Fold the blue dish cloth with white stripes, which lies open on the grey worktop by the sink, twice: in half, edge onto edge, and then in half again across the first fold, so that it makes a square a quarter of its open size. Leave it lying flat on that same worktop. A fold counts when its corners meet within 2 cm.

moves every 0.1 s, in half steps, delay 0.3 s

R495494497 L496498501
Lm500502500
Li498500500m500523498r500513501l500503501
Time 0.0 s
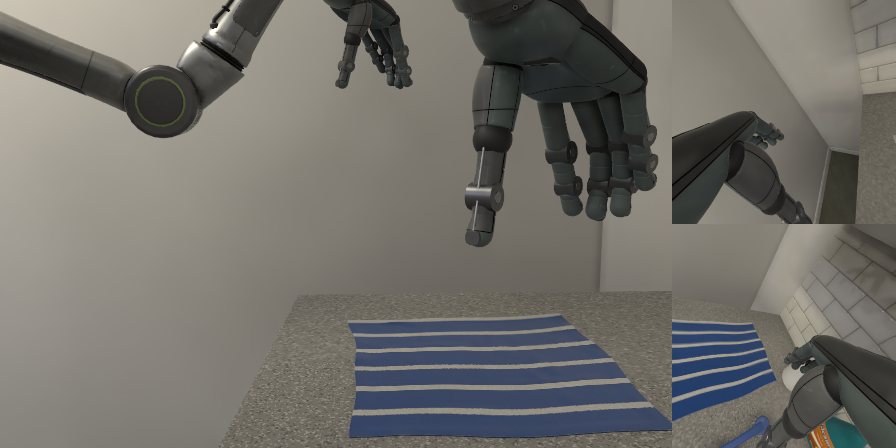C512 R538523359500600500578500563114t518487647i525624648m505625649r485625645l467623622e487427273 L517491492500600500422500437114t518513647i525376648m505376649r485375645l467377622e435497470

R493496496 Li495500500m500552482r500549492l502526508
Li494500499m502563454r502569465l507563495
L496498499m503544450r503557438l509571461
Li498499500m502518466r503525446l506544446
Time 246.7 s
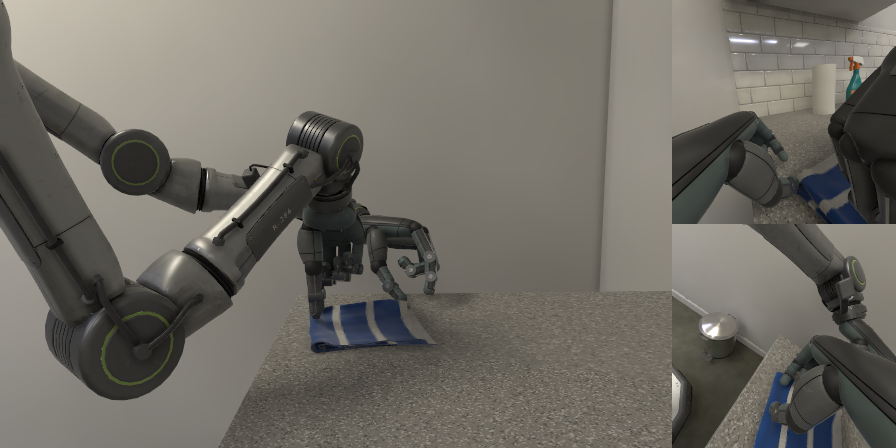C512 R490572449494598482507518598016t518532648i518579649m507551589r488548578l475547571e443553382 L527572462517576437409537520013t520466648i518421649m508448588r488452579l475454571e418519481

Lt496505501
hold
R496498499
R494498500 Lt495506501
R490498501
R490498501
R490498501 Lt495506501
R490498501 Lt494506501
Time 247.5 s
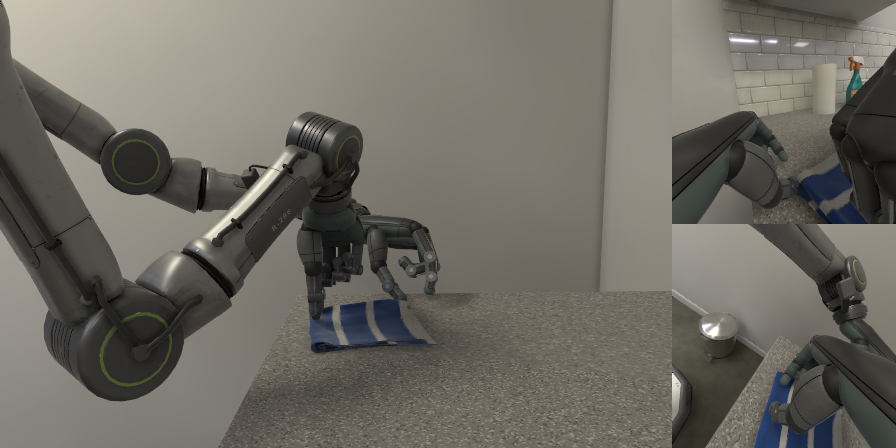C512 R490572449494598482507518598016t518532648i518579649m507551589r488548578l475547571e443553382 L527572462517576437409537520015t519467648i518421649m508448588r488452579l475454571e418519481

R490498501
R490498501 Lt494507500
hold
Lt494507500
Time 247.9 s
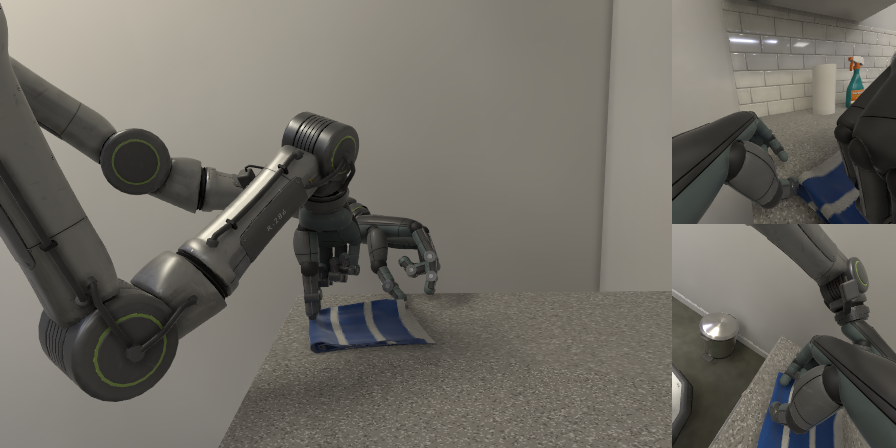C512 R489572449494598482507518598016t518532648i518579649m507551589r488548578l475547571e441553382 L527572462517576437409537520015t519467648i518421649m508448588r488452579l475454571e418519481

Lt494507501
hold
hold
R498484501 L494490502t494507501
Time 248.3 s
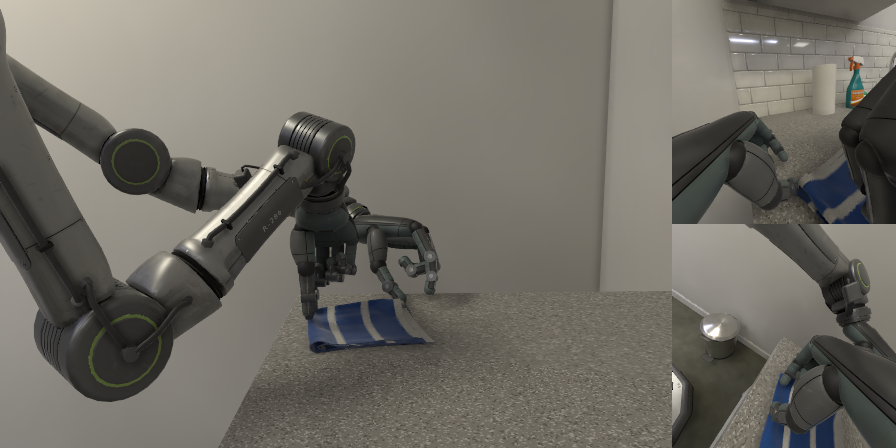C512 R488572449494598482507518598016t518532648i518579649m507551589r488548578l475547571e440553383 L527572462517576437409537520015t518468648i518421649m508448588r488452579l475454571e418519481

R498470501 L493478504
R499458498 L493468506t494507501
R498454494501500498500 L492462508
R502456483502500491500 L490458509498500501500t502498500
R504462470504502484500 L484462510t505495499
R511470454506502476500 L480464511497500503500t505494499
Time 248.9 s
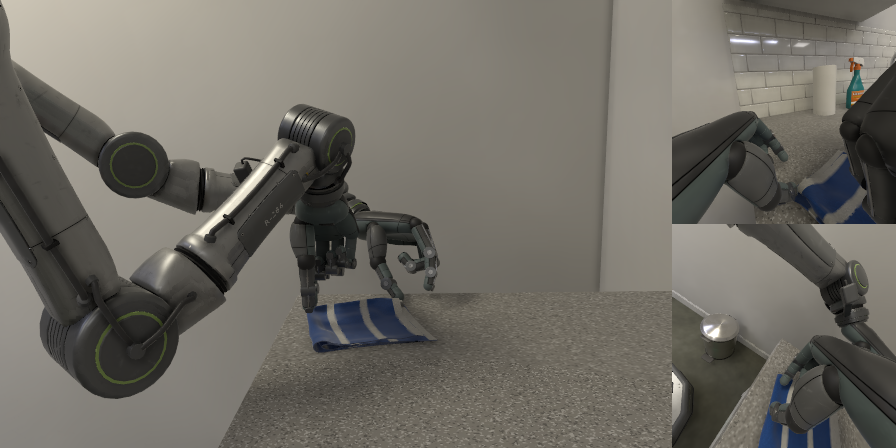C512 R488568449494598482507518598016t518532648i518579649m507551589r488548578l475547571e442553384 L527569463517576437409537520022t513474649i518421649m508448588r488452579l475454571e416521481

R513476441508502469500 L477468514495500503500
R518478433509504464500 L475470515495500503500
R517480431509504463500 L474472517495500503500
R519482431509504463500 L475472517495500503500
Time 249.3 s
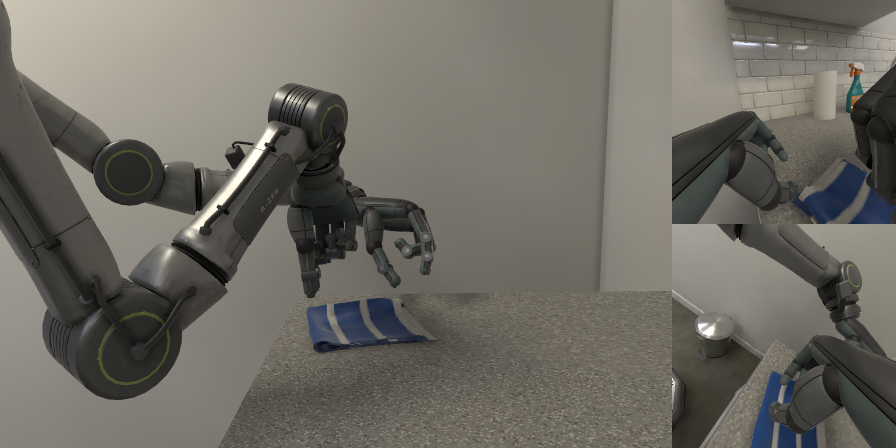C512 R490562444502599485510515598016t518532648i518579649m507551589r488548578l475547571e440554380 L525563465517576437409537519017t517470648i518421649m508448588r488452579l475454571e414524481

R517488431508502461500 L476474519495500505500
R519496431508502461500 L476476519493500506500
R517504431510504460500 L478478518
R519510431511504462500 L478478518495500503500
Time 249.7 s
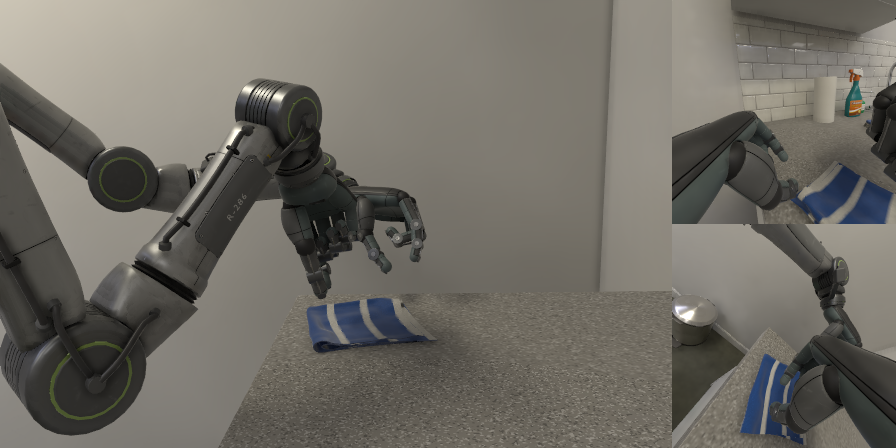C512 R494559434522597490514507599016t518532648i518579649m507551589r488548578l475547571e433557369 L522559467516574435408535518016t517469648i518421649m508448588r488452579l475454571e411526482

R519514431511504462500 L480478518495500503500
R519514431509504463500 L480480518
R517516431510504460500 L480480518495500503500
R517516431510504460500 L478480518
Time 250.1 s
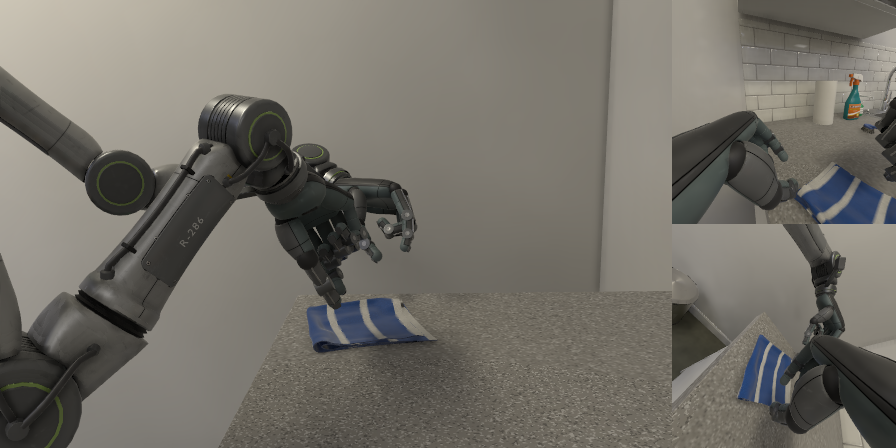C512 R499559423542591495516498599016t518532648i518579649m507551589r488548578l475547571e422559355 L519556470514573433407533517016t517469648i518421649m508448588r488452579l475454571e409527484

R517516431510502460500 L478480518495500503500
R519516431510504460500 L478480518495500503500
R519518431510504460500 L480480518495500505500
R519518431511504462500 L480480518
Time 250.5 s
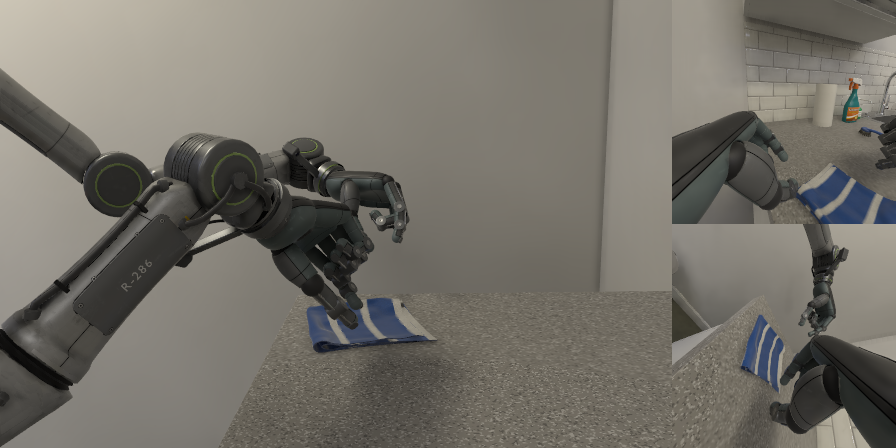C512 R503561412560580499517489598016t518532648i518579649m507551589r488548578l475547571e410558338 L516553473513571431407532516016t517469648i518421649m508448588r488452579l475454571e407528486

R520518433509504463500 L480480520497500503500
R516514442508502467500 L482482517497500503500
R513512453507502471500 L485486512
R506506469 L490490509
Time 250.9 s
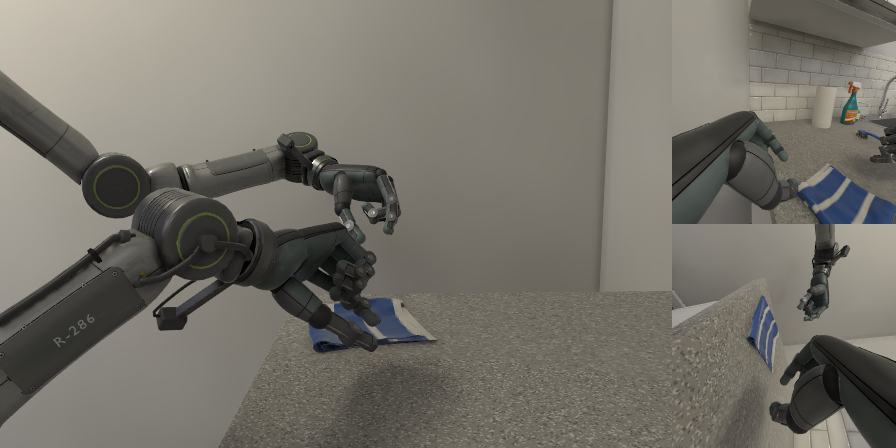C512 R507564401575566502516480597016t518532648i518579649m507551589r488548578l475547571e401554322 L513550476511570429406530515016t517469648i518421649m508448588r488452579l475454571e406529488

hold
hold
hold
hold
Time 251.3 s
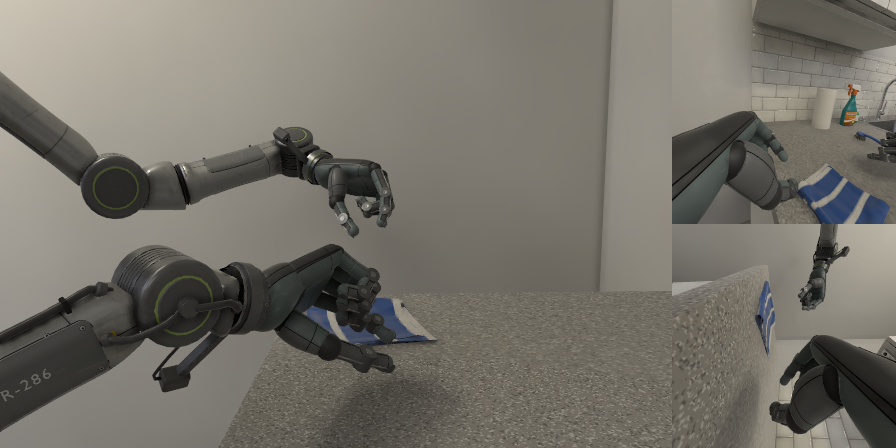C512 R510565394584555503513474596016t518532648i518579649m507551589r488548578l475547571e397551315 L511548478510569429406529515016t517469648i518421649m508448588r488452579l475454571e405529490

hold
hold
hold
hold
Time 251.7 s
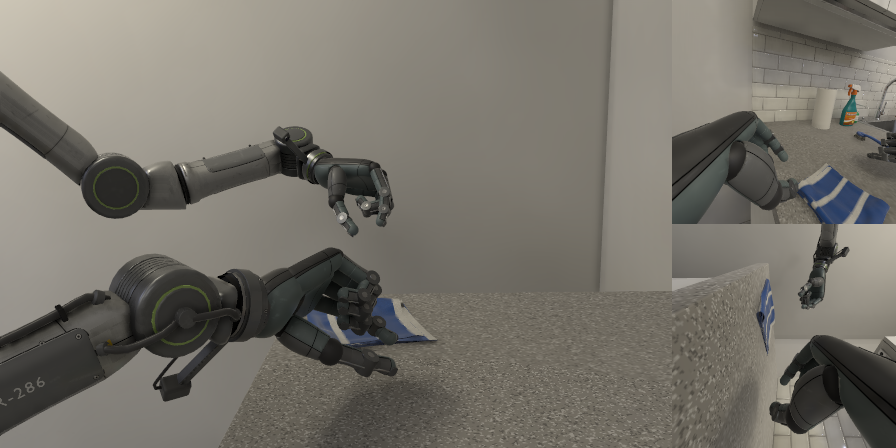C512 R510565394584554503513474596016t518532648i518579649m507551589r488548578l475547571e397551315 L511548478510569428406529515016t517469648i518421649m508448588r488452579l475454571e405529490

hold
hold
hold
hold
